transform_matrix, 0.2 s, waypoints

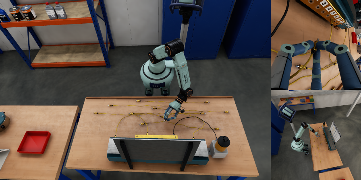R 509 62 87, 63 -59 -50, -41 -80 44, 9, tips 0 -13 146, 8 4 145, -11 9 147. Base. Camera 1204 -18 1310, -62 -11 -78, -6 99 -10
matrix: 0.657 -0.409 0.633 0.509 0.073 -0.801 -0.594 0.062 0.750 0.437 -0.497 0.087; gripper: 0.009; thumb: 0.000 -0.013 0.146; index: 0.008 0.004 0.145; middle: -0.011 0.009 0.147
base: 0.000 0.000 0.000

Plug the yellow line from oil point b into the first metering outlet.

matrix: 0.641 -0.293 0.709 0.520 0.164 -0.850 -0.500 0.066 0.750 0.437 -0.497 0.090; gripper: 0.000; thumb: 0.000 -0.010 0.144; index: 0.006 0.003 0.143; middle: -0.007 0.006 0.145
